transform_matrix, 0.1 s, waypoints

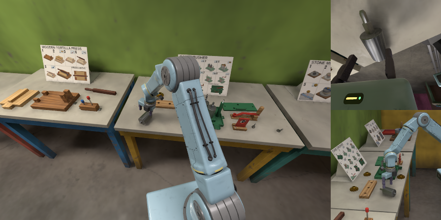R 608 131 78, 5 8 -100, -71 -70 -9, 72. Base. Camera 19 166 696, 69 -16 -71, -22 -97 0
matrix: 0.702 -0.710 0.048 0.608 -0.711 -0.698 0.083 0.131 -0.025 -0.093 -0.995 0.078; gripper: 0.072
base: 0.000 0.000 0.000

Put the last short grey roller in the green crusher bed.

matrix: 0.669 -0.720 -0.185 0.610 -0.670 -0.692 0.269 0.128 -0.322 -0.056 -0.945 0.081
